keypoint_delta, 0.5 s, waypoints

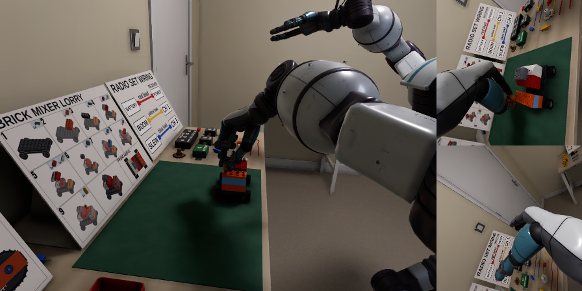R 224 -36 1108, -95 25 -17, -12 22 97, 119, tips 21 -14 152, 30 130 154, 6 130 155. L 33 303 685, -33 90 -27, 63 -1 -77, 1, tips 22 -44 153, 25 -74 154, 9 -56 79. Base. Camera 414, 1 35 94, 100 -4 0

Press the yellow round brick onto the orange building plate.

R500500500t500500500i500500500 L505507494488499512493497505t503487496i502513495m500501501 B500500500
